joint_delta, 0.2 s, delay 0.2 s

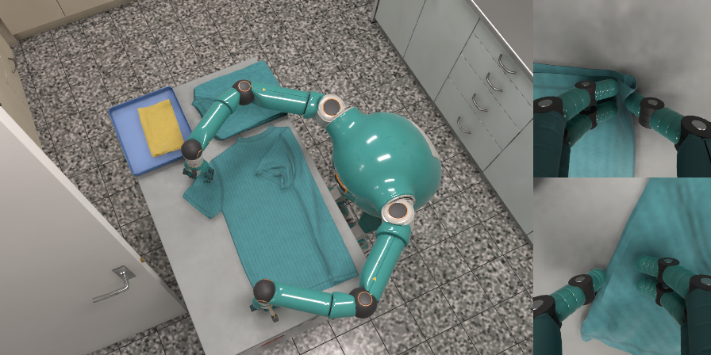R joints 115 68 -76 75 -83 92 67, 619 -284 17, 1 0 -100, -84 55 -1, 27, tips 0 -24 146, 12 20 146, -12 20 146. L joints 114 67 -72 79 96 -93 -145, 608 263 15, 0 0 -100, 100 -6 0, 5, tips 0 11 142, 12 -11 144, -12 -11 144. Torso joints 343. Base. Camera 724 538 1794, -17 -36 -92, -89 45 -1

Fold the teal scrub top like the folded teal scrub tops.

R499498499499499499499501t500502499i500500501m500500501 L498499499497499502498507t500504503i500497502m500498502 B500500500
